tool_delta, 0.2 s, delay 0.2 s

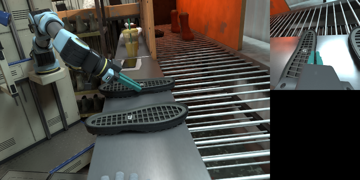R -24 289 688, 69 66 29, 12 29 -95, 6. Camera 1046, -4 40 92, 99 11 0

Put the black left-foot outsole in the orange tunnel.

R530483495498501502494
